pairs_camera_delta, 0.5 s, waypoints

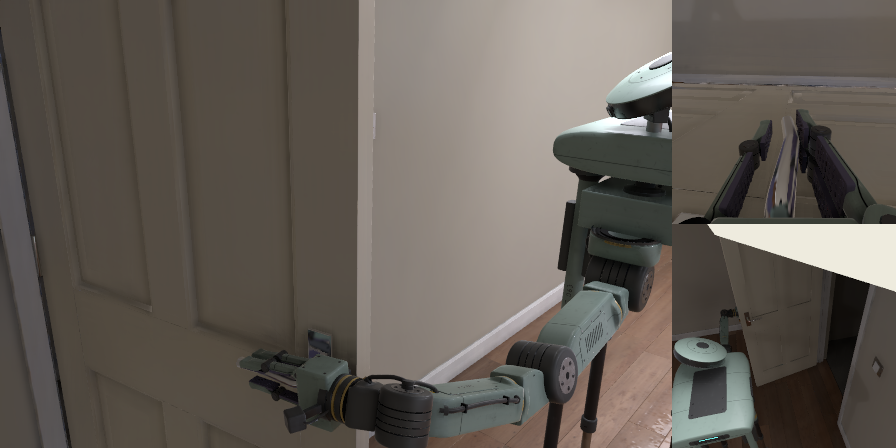R -113 222 908, -81 -8 58, -9 -96 -27, 27. Camera 1510, -1 -95 -31

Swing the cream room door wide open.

position x=-1 y=-1 z=+0 rotation rx=+0.3 ry=-0.3 rz=+0.3 grip=+28
